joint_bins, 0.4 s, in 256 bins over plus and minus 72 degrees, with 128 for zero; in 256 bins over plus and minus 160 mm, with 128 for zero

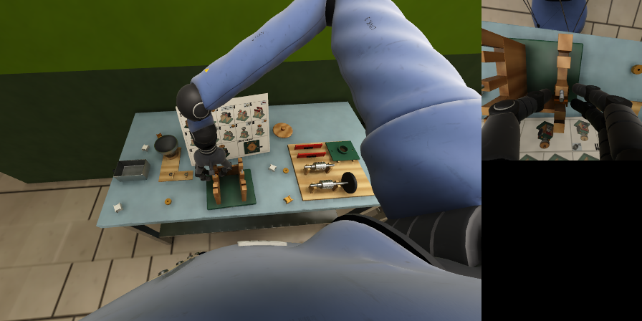R joints 98 16 -114 128 -69 -7 114, 497 18 119, 0 0 -100, 7 100 0, 35, tips 0 -30 177, 15 28 178, -15 28 178. Torso joints 806. Base. Camera 126 -18 774, 53 -11 -84, -20 -98 0

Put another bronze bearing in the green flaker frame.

128 128 128 128 128 127 128 71 128 128 128 128 128 128 128 128 128 133 128 128 128
